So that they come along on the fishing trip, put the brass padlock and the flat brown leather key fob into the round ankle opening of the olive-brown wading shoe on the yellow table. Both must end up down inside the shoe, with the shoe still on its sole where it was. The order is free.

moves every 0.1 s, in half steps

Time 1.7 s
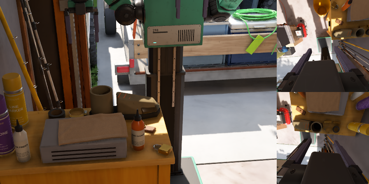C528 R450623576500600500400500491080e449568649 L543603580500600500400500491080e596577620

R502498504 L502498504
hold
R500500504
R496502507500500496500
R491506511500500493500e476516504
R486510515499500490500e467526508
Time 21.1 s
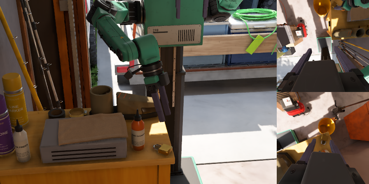C528 R520670521522594475461485409049e468605597 L543603580500600500400500491080e596577620

R524572461499526521500e598558473
R505568477497514512500e557558488
R489554491
R484536500499502502500
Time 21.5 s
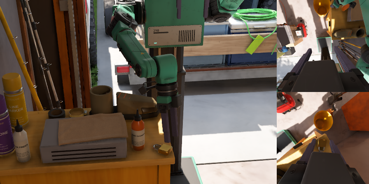C528 R523684514509596474451481415049e482615593 L543603580500600500400500491080e596577620

R488518504
hold
hold
hold
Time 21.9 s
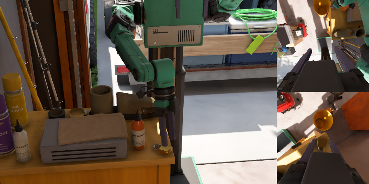C528 R521687514509596474451481415049e482616593 L543603581500600500400500491080e596577620

R500514500
R501528498
R500532500
R500524500
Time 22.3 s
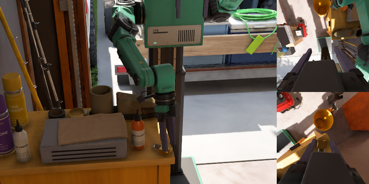C528 R521692513509596474451481415049e484620593 L543603580500600500400500491080e596577620

R501512503
hold
hold
hold
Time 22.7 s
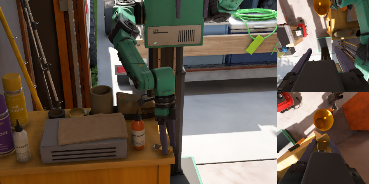C528 R521694513509596474451481415049e484621593 L543603581500600500400500491080e596577620

hold
hold
R501498503500500500460
R500498504500500500460
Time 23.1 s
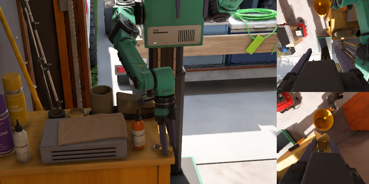C528 R521694513509596474451481415049e484621593 L543603580500600500400500491080e596577620

R500498504500500500460
R500498504500500500460
hold
hold
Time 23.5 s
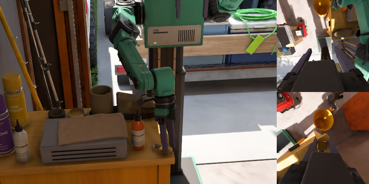C528 R521694513509596474451481415040e484621593 L543603580500600500400500491080e596577620

R505490503
R512474503
R516452505498500496500
R513432513496496491500
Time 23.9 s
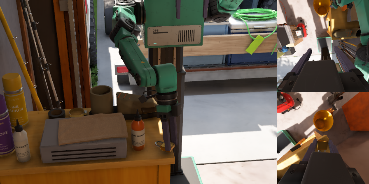C528 R524689513510596473451481415040e484619593 L543603580500600500400500491080e596577620

R499422525494492480500
R478416540492486467500
R459418557492482460500
R445426565493482461500
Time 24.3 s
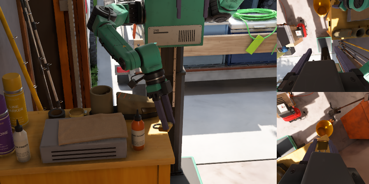C528 R520672521532590469455486412040e460609599 L543603580500600500400500491080e596577620

R436438567494482464500
R433448569495482466500
R430458570496484467500
R428464573496484467500
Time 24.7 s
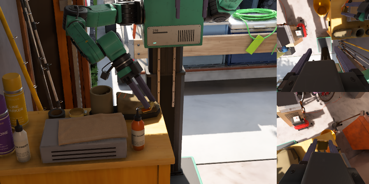C528 R505661535557577471463492407040e436613616 L543603580500600500400500491080e596577620

R425468574495484469500
R420472573497484470500
R420476573497482470500
R420480573498482468500
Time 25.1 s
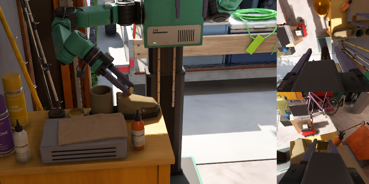C528 R488655550576561476473496404040e425620635 L543603581500600500400500491080e596577620

R422486574498482468500
R422490574498482468500
R427492570497484470500
R438496560497488477500
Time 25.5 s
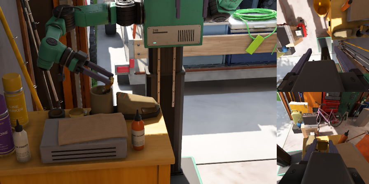C528 R473653563588544485483499401040e422622647 L543603580500600500400500491080e596577620

R452500548499492486500
R466502538
R480500525
R493498512
